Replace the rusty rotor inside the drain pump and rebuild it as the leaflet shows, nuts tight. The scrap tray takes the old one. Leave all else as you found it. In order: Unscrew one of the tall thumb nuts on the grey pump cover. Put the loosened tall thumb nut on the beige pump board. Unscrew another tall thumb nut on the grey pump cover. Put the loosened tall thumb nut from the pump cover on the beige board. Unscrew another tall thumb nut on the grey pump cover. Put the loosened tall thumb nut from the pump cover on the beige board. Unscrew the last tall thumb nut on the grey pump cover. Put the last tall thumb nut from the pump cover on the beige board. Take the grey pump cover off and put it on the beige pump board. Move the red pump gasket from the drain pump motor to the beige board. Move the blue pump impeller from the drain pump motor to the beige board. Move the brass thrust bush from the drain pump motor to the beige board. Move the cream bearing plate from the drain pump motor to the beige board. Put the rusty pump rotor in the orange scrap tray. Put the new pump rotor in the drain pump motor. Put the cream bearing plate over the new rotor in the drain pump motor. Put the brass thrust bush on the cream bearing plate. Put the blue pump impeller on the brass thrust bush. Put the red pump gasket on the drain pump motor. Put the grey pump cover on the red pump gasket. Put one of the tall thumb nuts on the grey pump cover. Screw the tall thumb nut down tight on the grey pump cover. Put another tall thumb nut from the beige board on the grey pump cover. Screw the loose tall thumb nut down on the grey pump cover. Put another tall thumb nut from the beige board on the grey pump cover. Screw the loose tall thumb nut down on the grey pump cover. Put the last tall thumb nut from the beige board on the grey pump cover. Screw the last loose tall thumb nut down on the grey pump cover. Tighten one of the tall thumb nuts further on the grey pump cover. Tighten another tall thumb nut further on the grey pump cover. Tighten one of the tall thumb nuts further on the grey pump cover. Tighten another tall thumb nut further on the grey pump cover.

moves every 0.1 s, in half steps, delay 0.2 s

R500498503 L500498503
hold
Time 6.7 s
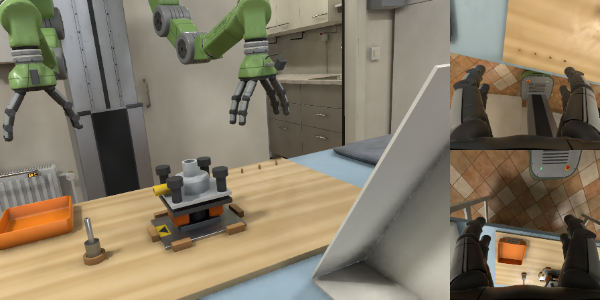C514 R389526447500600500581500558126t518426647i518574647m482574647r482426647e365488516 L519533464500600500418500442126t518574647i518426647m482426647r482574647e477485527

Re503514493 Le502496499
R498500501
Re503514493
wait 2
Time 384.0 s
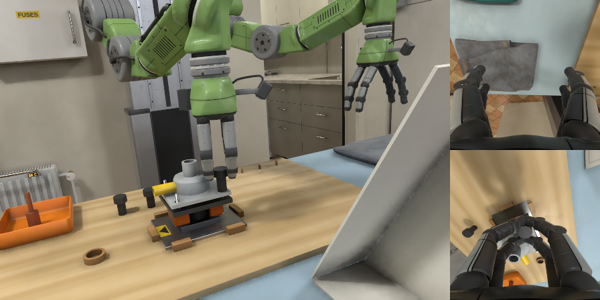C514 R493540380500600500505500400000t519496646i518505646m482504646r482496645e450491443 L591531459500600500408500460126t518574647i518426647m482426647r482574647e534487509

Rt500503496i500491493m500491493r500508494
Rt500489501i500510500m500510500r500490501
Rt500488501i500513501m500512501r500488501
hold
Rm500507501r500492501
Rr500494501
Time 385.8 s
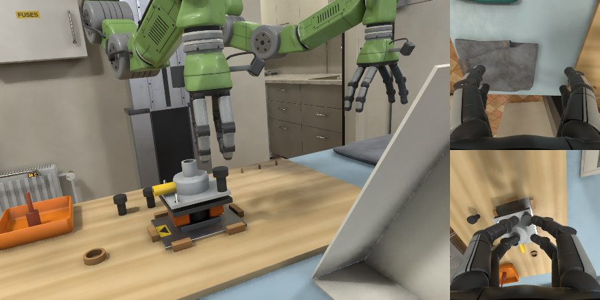C514 R490530382500600500529500404019t519483647i518517647m482517647r482482647e447491444 L591531459500600500408500460126t518574647i518426647m482426647r482574647e534487509

R446500524501398502500
R444500525501396502500
R446500524501396502500
R447506525501394502500
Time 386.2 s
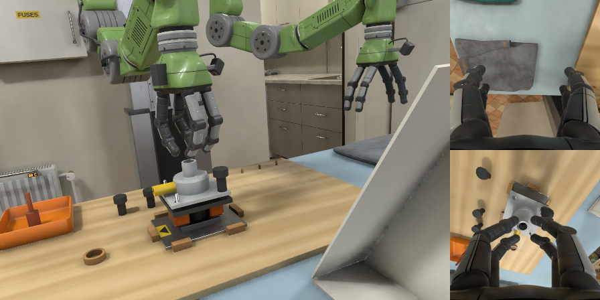C514 R479530387500600499586499448019t519483647i518517647m482517647r482483647e440493451 L590531459500600500408500460126t518574647i518426647m482426647r482574647e534487509

R447512525501394502500
R444522525501396502500
R446532524501396502500
R446536524500396500500
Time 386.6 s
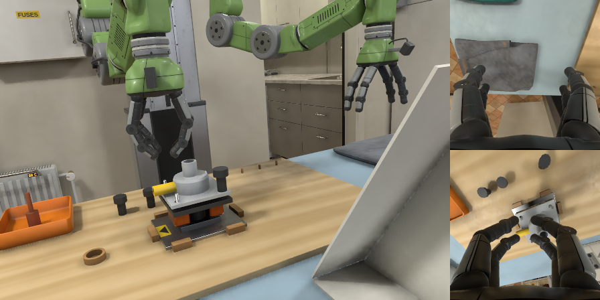C514 R467532392500600500597500526019t519483647i518517647m482517647r482483647e433493459 L590531459500600500408500460126t518574647i518426647m482426647r482574647e534487508

R447536525500396500500
R447534525500398500500
R449532524500402503500
R455528522498412501500
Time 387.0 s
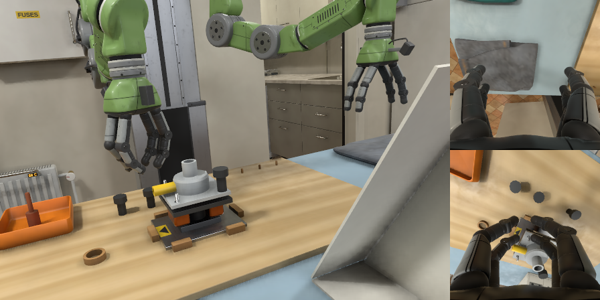C514 R455540397500600500549500587019t519483647i518517647m482517647r482483647e426495468 L590530459500600500408500460126t518574647i518426647m482426647r482574647e534487508

R462526519500422500500
R467522516500434500500
R473516514500446500500
R478514511498460501500
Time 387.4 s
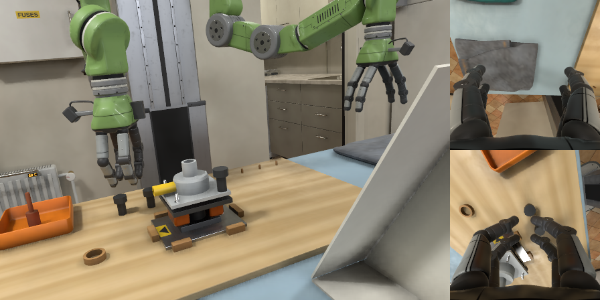C514 R446546401500600500487500599019t519483647i518517647m482517647r482483647e422496474 L590530459500600500408500460126t518574647i518426647m482426647r482574647e534487508

R486510508498472501500
R492504506500486500500
hold
hold
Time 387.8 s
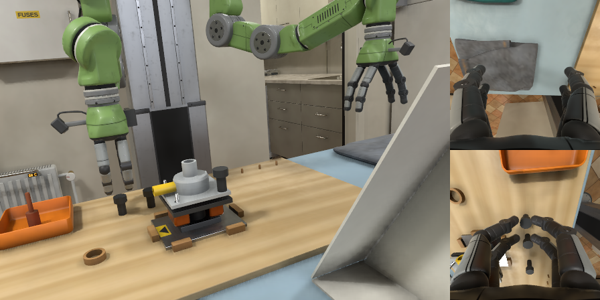C514 R442549403500600499460501592019t519483647i518517647m482517647r482483647e421496477 L590530459500600500408500460126t518574647i518426647m482426647r482574647e534487508

hold
hold
R497516500
R497532500
R497530500
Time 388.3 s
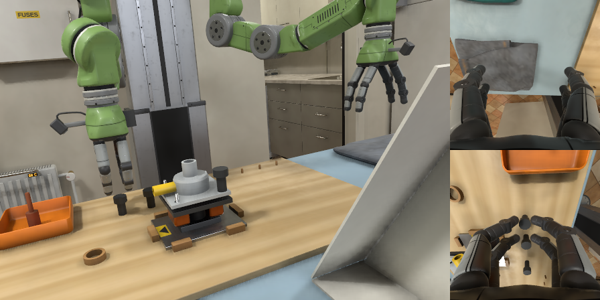C514 R442551403500600500460500592019t519483647i518517647m482517647r482483647e421497477 L590530459500600500408500460126t518574647i518426647m482426647r482574647e534487508

R498520501
R498514501500500500500
R498510501
hold
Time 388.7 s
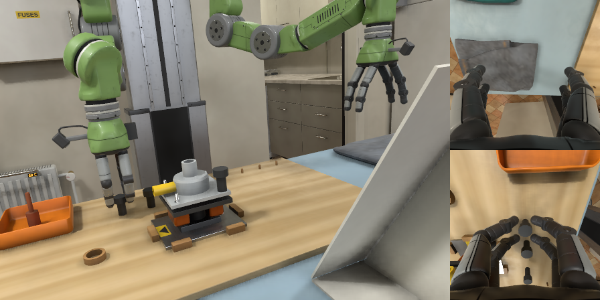C514 R442556403500600500460500592019t519483647i518517647m482517647r482483647e421499477 L590530459500600500408500460126t518574647i518426647m482426647r482574647e534487508

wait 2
Rt500505500i500495500m500495500r500505500
hold
Rt500505500i500495500m500495500r500505500
Rt500505500i500494500m500494500r500505500
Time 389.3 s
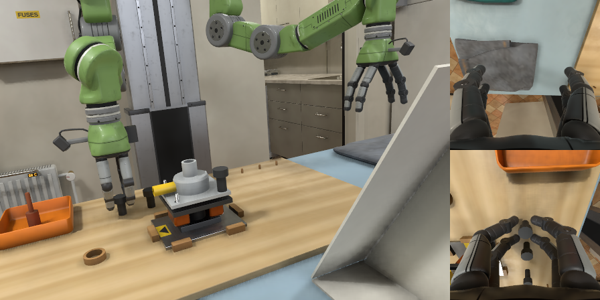C514 R442556403500600500460500592012t519486647i518514647m482514647r482486647e421499477 L590530459500600500408500460126t518574647i518426647m482426647r482574647e534487508

Rt500505500i500494500m500495500r500505500
Rt500505500i500494500m500494500r500505500
Rt500505500i500494500m500494500r500505500
Rt500501499i500498499m500498499r500501499
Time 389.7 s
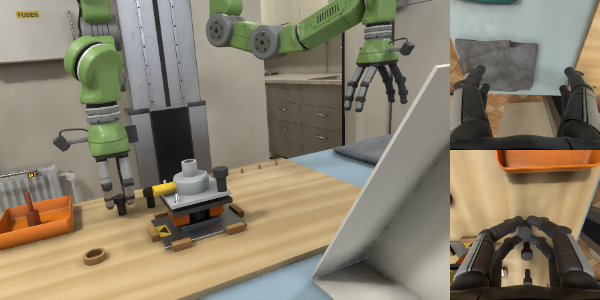C514 R442556403500600500460500592002t519491647i518509647m482509647r482490647e421499477 L590530459500600500408500460126t518574647i518426647m482426647r482574647e534487508

Rt500505498i500493497m500493497r500507497
Rt500508496i500488494m500489494r500511495
Rt500506498i500492497m500493497r500507497
Rt500506498i500491497m500492497r500508497
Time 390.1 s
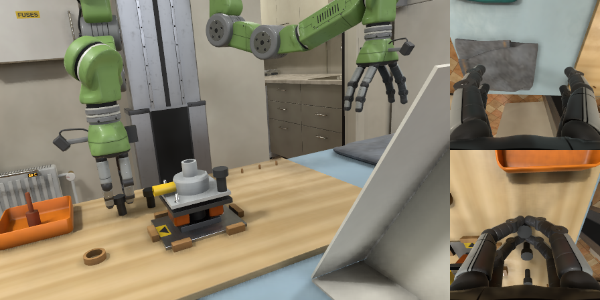C514 R442556403500600500460500592000t519494646i518506647m482506646r482493646e421499477 L590530459500600500408500460126t518574647i518426647m482426647r482574647e534487508

Rt500507498i500490496m500491497r500509497
Rt500507497i500489495m500490496r500510496
hold
R498498501t500508496m500489495
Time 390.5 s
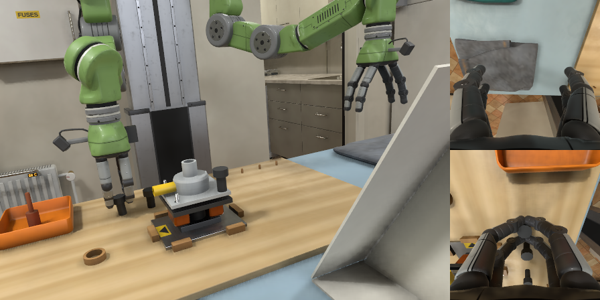C514 R442556403500600500460500592000t519494647i518506647m482506647r482494646e421499477 L590530459500600500408500460126t518574647i518426647m482426647r482574647e534487508

R500494503i500488495
R500490503r500511495
R500488503i500488494
R498484501i500487494m500488494
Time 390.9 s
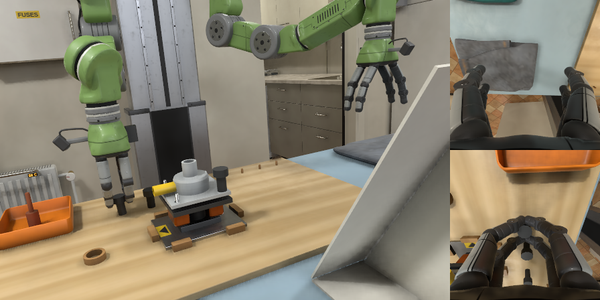C514 R442556403500600500460500592000t519495647i518506647m482506647r482494646e421499477 L590530459500600500408500460126t518574647i518426647m482426647r482574647e534487508

R498478501r500512495
R503470500500492500500t500509496
R508460497500478500500
R519454492500456500500m500487494r500512494
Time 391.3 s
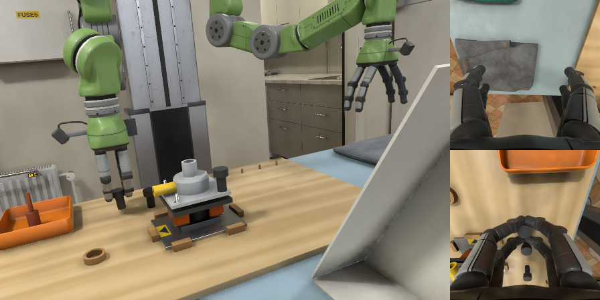C514 R442551403500600500459500591000t519495647i518506647m482505646r482494646e421497477 L590530459500600500408500460126t518574647i518426647m482426647r482574647e534487508

R531452485500430500500i500486493
R539454479500408500500r500513494
R544458476500396500500
R547462476500390500500
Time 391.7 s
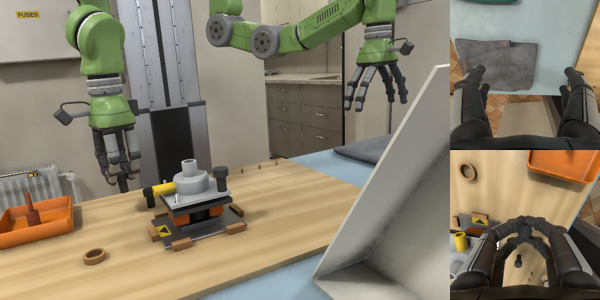C514 R448541399500600500419500559000t519495647i518506647m482505646r482494646e424491472 L590530459500600500408500460126t518574647i518426647m482426647r482574647e534487508

R547464476500388500500
R544468479499394498500
R541474481500404497500
R534480483500414500500
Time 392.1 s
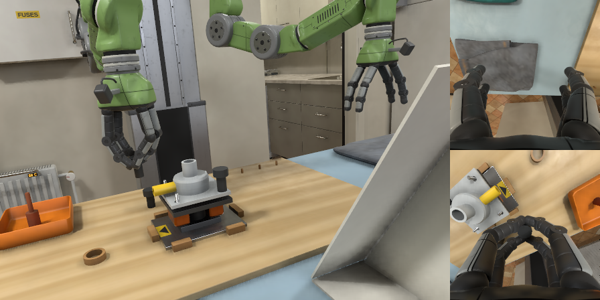C514 R459533394500600500402500481000t519495647i518506647m482505646r482494646e429482464 L590531459500600500408500460126t518574647i518426647m482426647r482574647e534487508

R528488485499428498500
R522496489499444498500
R515506494499458498500
R509512496499472498500
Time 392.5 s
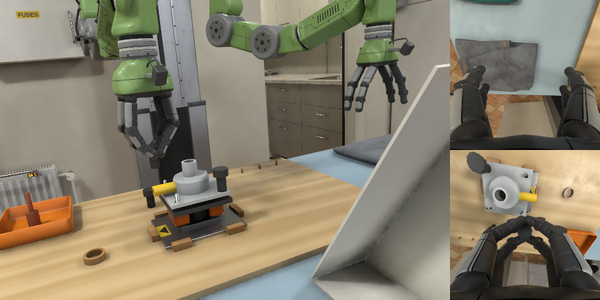C514 R466531391500600500424500435000t519495647i518506647m482505646r482494646e432478459 L590531459500600500408500460126t518574647i518426647m482426647r482574647e534487508

R503514500
R500512503
R497508502
R497504502
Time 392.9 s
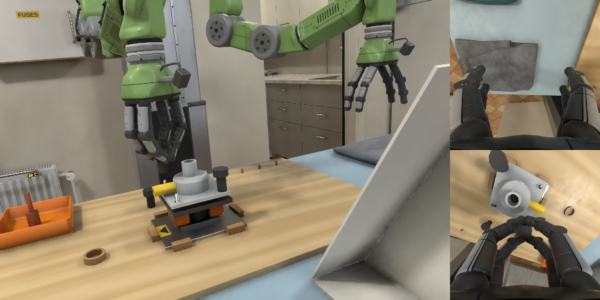C514 R468533390500600500436500423000t519495647i518506647m482505646r482494646e433479459 L590531459500600500408500460126t518574647i518426647m482426647r482574647e534487509

hold
hold
hold
R498500501
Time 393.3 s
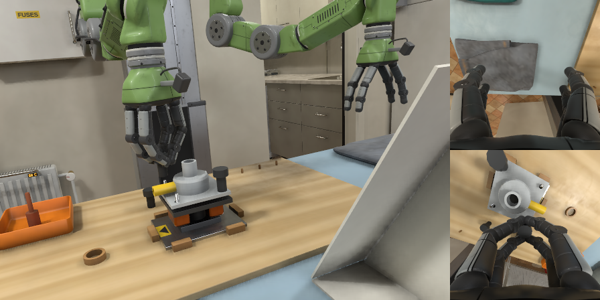C514 R468534390500600500436500423000t519495647i518506647m482505646r482494646e433479459 L590531459500600500408500460126t518574647i518426647m482426647r482574647e534487508

R498502501
R497504502
R497506502
R498510501
R498510501
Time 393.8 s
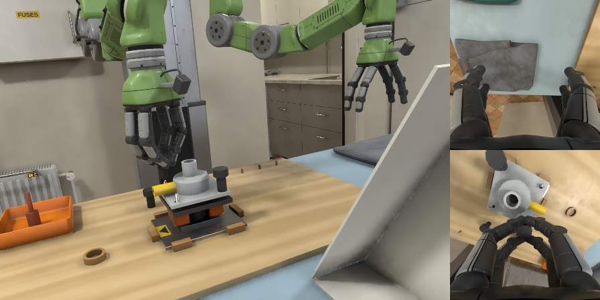C514 R468536390500600500436500423000t519495647i518506647m482505646r482494646e433479459 L590530459500600500408500460126t518574647i518426647m482426647r482574647e534487508

R498510501t499510495
R498512501t499508496i500488494m500488495r500511495
R498510501t500507497i500490495m500490496r500509496
R498506501t500507497
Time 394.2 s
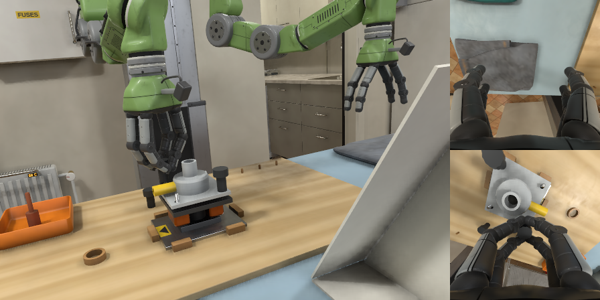C514 R468538390500600500436500423000t518495647i518506647m482506647r482494646e433481459 L590531459500600500408500460126t518574647i518426647m482426647r482574647e534487508

R498502501
hold
Rt500506497i500491496m500491496r500508496
Rt500507497i500489495m500490495r500509496
R498498501500502500500t500509496i500486494m500487494r500513494
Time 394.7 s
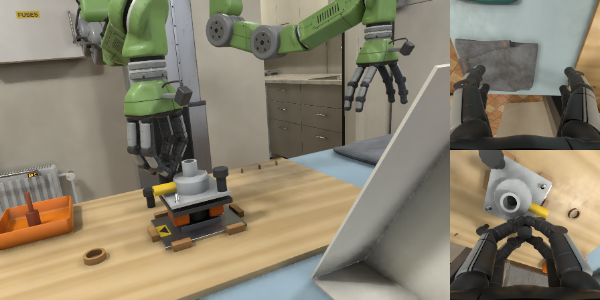C514 R468539390500600500436500423000t519495647i518506647m482506647r482494646e433481459 L590531459500600500408500460126t518574647i518426647m482426647r482574647e534487508

R498498501500520500500t500515492i500478488m500478488r500521489
R498496501500544500500t500521488i500470481m500471482r500529482
R498496501500576500500t500524485i500466477m500466477r500533478
R500496503500602500500t500526483i500464474m500465474r500535475
R498496501500612500500t500527482i500462472m500463472r500536473
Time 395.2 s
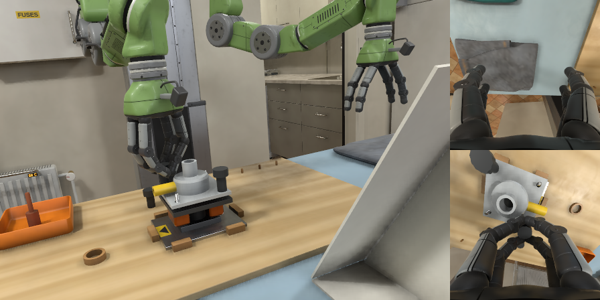C514 R468539390500600500419500441000t519495646i518505646m482505646r482495646e433482459 L590531459500600500408500460126t518574647i518426647m482426647r482574647e534487508

R498498501500614500500t499530479i500459467m500459467r500539468
R498498501500616500500t499532477i500456462m500456463r500543464
R498498501500614500500t499533475i500454459m500455460r500544461
R497498502500614500500t500533475
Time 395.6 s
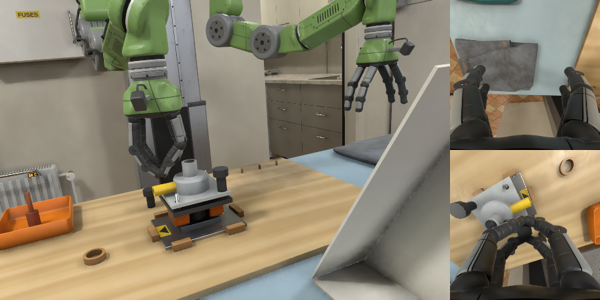C514 R468539390500600500402500522000t519496646i518505646m482505646r482496646e433486459 L590530459500600500408500460126t518574647i518426647m482426647r482574647e534487508

R498498501500616500500
R498498501500616500500
R498498501500614500500
R498498501500614500500
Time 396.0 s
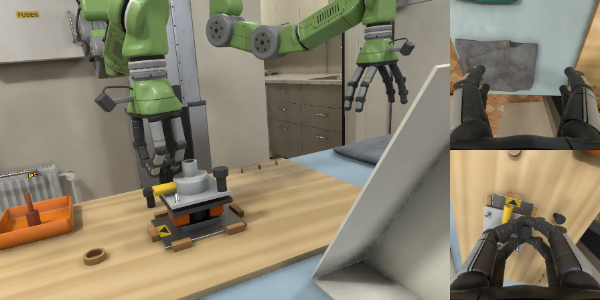C514 R468539390500600500454500589000t519496645i518505646m482505646r482496645e433490458 L590531459500600500408500460126t518574647i518426647m482426647r482574647e534487508

R498498501500614500500
R497498502500614500500
R497498502500614500500e502506496
R498498501500614500500
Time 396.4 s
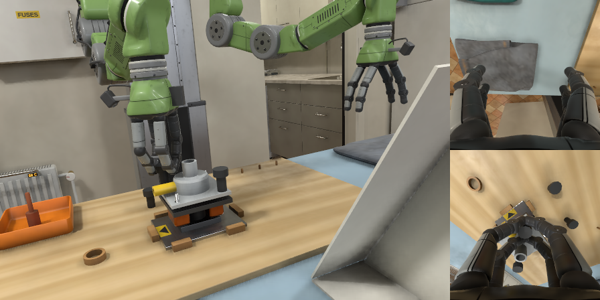C514 R468539390500600500539500592000t519496645i518505646m482505646r482496645e434494458 L590531459500600500408500460126t518574647i518426647m482426647r482574647e534487508

R497498502500614500500
R497498502500616500500
R497498502502616499500
R497498502500614500500r500543462
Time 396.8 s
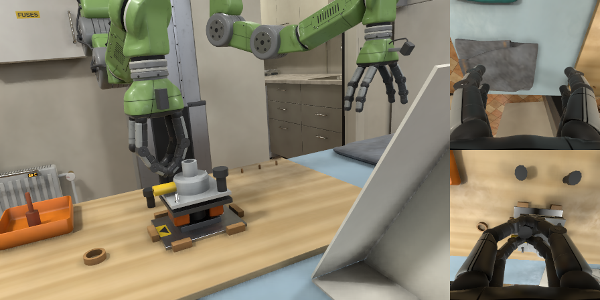C514 R468539390499600500595501530000t519496645i518505646m482505646r482496645e434496457 L591531459500600500408500460126t518574647i518426647m482426647r482574647e534487509

R497498502500614500500
R498498501500614500500
R498498501500614500500
R497498502499614498500
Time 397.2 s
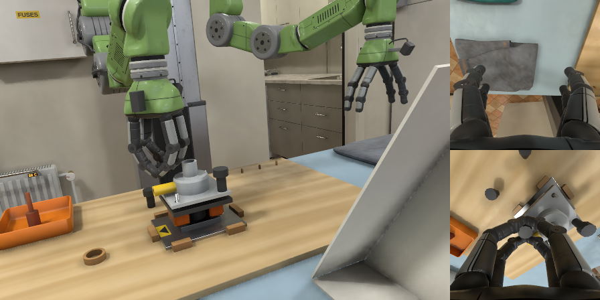C514 R468539390500600500584501446000t519496645i518505646m482505646r482496645e435499456 L591531459500600500408500460126t518574647i518426647m482426647r482574647e534487509

R497498502499614498500
R498498501500614500500
R498498501500606500500
R497498502500566500500
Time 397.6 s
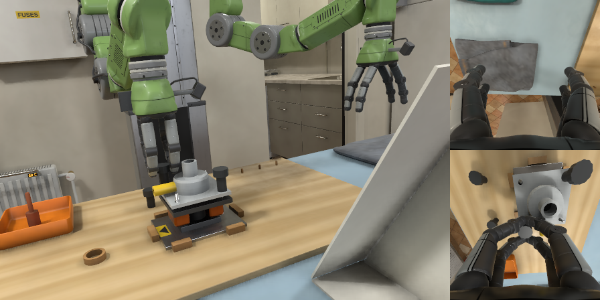C514 R468539390500600500513500401000t519496645i518505646m482505646r482496645e435502455 L590531459500600500408500460126t518574647i518426647m482426647r482574647e534487509

R497498502500522500500
Rt499531478i500456463m500457464r500541465
Rt499528481i500460468m500460469r500538470
Rt500525484i500463473m500464474r500534475
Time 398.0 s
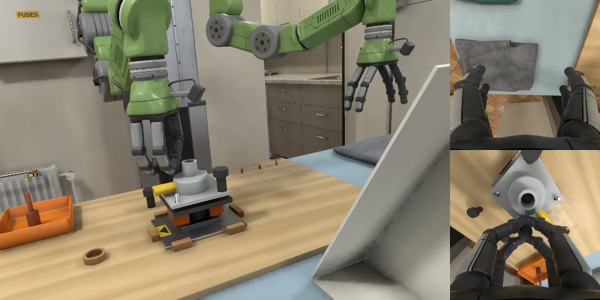C514 R468539390500600500473500404000t519496646i518505646m482505646r482496645e435502455 L591531459500600500408500460126t518574647i518426647m482426647r482574647e534487509

R497498502500492500500t500518489i500472482m500473482r500526483
R497496502500478500500t500503497i500491494m500492494r500507495
R497494502500440500500t499492501i500506500m500506500r500493501
R497490502500404500500t499492501i500508500m500508501r500492501
R497488502500388500500
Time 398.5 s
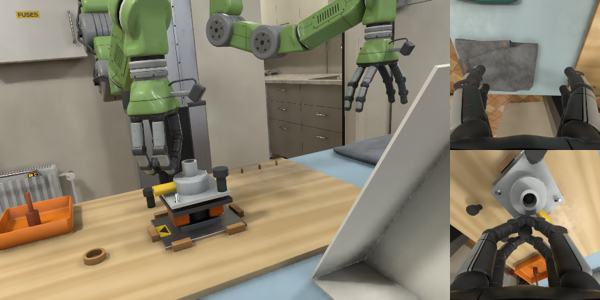C514 R468539390500600500487500401000t519494646i518506646m482506646r482495645e435502455 L591531459500600500408500460126t518574647i518426647m482426647r482574647e534487509

R498488501500384500500i500505501
R498494501500382500500m500502500
R498498501500382500500i500501500r500499500
R498498501500382500500
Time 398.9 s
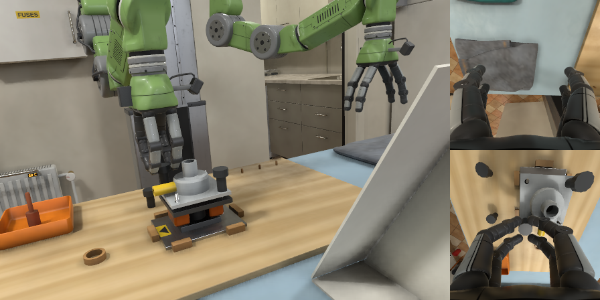C514 R468537390500600500565500424010t518487647i518513647m482513647r482487647e435499456 L590530459500600500408500460126t518574647i518426647m482426647r482574647e534487509

R498498501500382500500
R498500501500384500500
R500498503500384500500
R500498503500384500500
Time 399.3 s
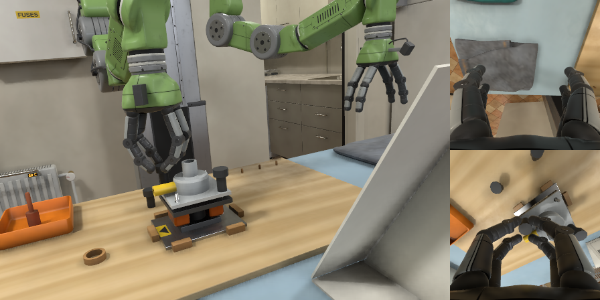C514 R468537390500600500599500515010t518487647i518513646m482513646r482487647e434496456 L590531459500600500408500460126t518574647i518426647m482426647r482574647e534487508

R498498501500384500500
R497500502500384500500
R498498501500384500500
R498498501500384500500
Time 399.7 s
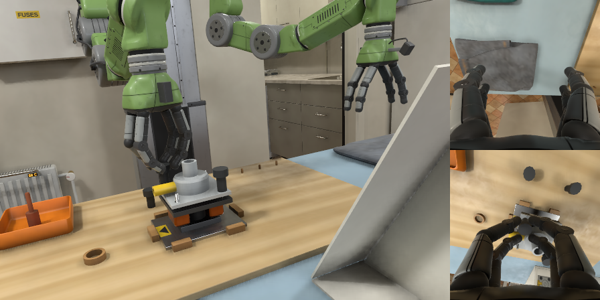C514 R468537390500600500560500580010t518487647i518514646m482513646r482487647e434492457 L590531459500600500408500460126t518574647i518426647m482426647r482574647e534487509

R498498501500382500500
R497500502500382500500
R498500504499384498500
R498498501499384498500
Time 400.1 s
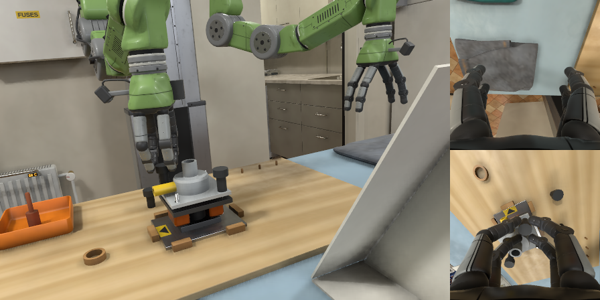C514 R468537390500600500475500597010t518487647i518514646m482513646r482487647e434489458 L590531459500600500408500460126t518574647i518426647m482426647r482574647e534487508

R498498501500384500500
R498498501500384500500
R498500501500384500500
R498504501499384498500
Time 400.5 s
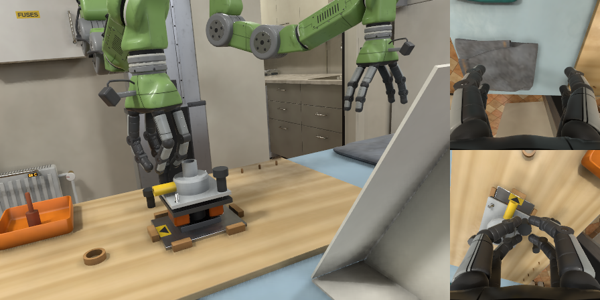C514 R468537390500600500405500531010t518487647i518514646m482513646r482487647e433485458 L590531459500600500408500460126t518574647i518426647m482426647r482574647e534487508

R498506501499382498500
R497508502500382500500
R497508502500392500500
R498504501500432500500
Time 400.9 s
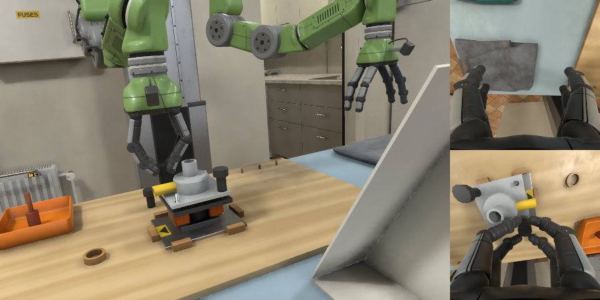C514 R468538390500600500411500455010t518487647i518514646m482513646r482487647e433482459 L590531459500600500408500460126t518574647i518426647m482426647r482574647e534487508

hold
Rt501498500
Re498482501
Re498482501
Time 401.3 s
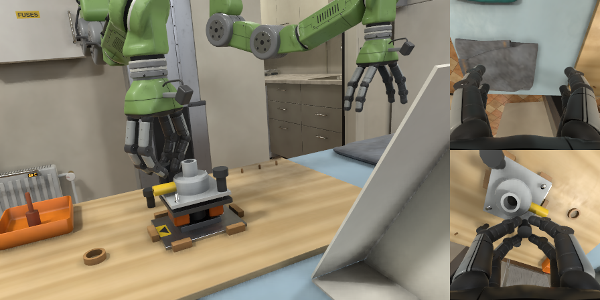C514 R468539390500600500436500423010t518488646i518514646m482513646r482487647e433481459 L590531459500600500408500460126t518574647i518426647m482426647r482574647e534487508

Rt500499501
hold
hold
hold
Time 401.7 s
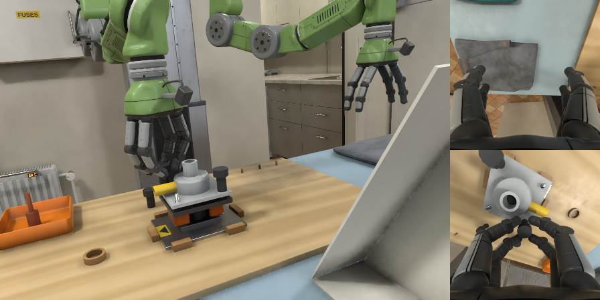C514 R468539390500600500436500423011t518486647i518514646m482513646r482487647e433479459 L590530459500600500408500460126t518574647i518426647m482426647r482574647e534487508

hold
R501500502
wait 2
R498498501
hold
Rt500506500i500495500m500495500r500505500
hold
Rt500506499m500495500r500505500
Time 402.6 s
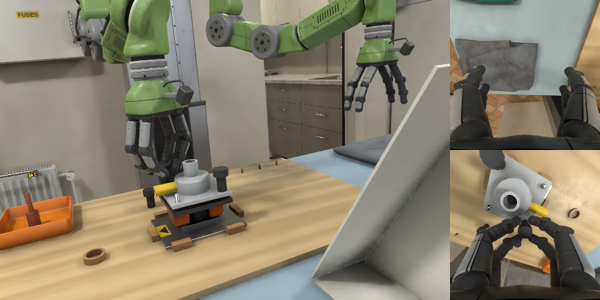C514 R468539390500600500436500423010t518487647i518513646m482513647r482487647e433479459 L590531459500600500408500460126t518574647i518426647m482426647r482574647e534487508

Rt500505500i500495500m500495500r500505500
R498498501499510498500t500504500i500495500m500495500r500505500
R498498501499532498500t500501500i500499500m500499500r500502500
R498500501500560500500t500512494i500483491m500482491r500518491
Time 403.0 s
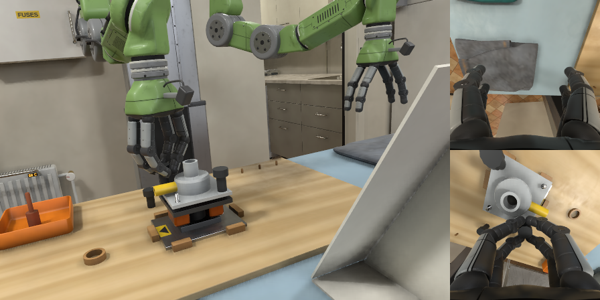C514 R468539390500600500433500425000t518494647i518508647m482508647r482492647e433480459 L590531459500600500408500460126t518574647i518426647m482426647r482574647e534487508

R498500501500590500500t500521488i500471483m500471483r500529483
R498500501500608500500t500527483i500463475m500463474r500537474
R498500501500614500500t500529481i500461471m500460470r500539470
R500498503500614500500t500532477i500458466m500457465r500542465
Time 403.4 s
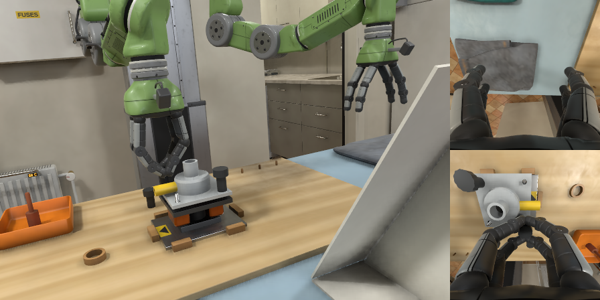C514 R468539390500600500402500478000t518496646i518505646m482506646r482496646e433483459 L590530459500600500408500460126t518574647i518426647m482426647r482574647e534487508

R500498503500614500500t500534474i500455461m500454459r500544460
R498500501500616500500m500454460r500544461
R498498501500614500500
R498498504500614500500e502508496
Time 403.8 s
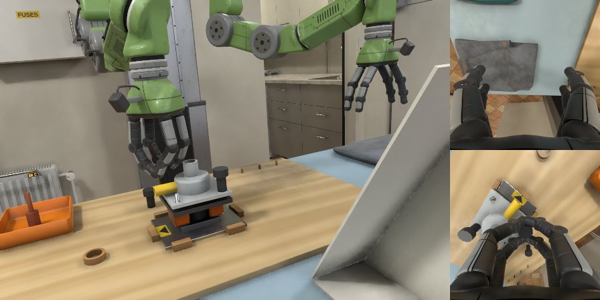C514 R468539390500600500421500561000t518496646i518505645m482506646r482497646e433487458 L590531459500600500408500460126t518574647i518426647m482426647r482574647e534487508

R500498503500614500500
R500498503500616500500
R500498503500614500500
R500498503500614500500
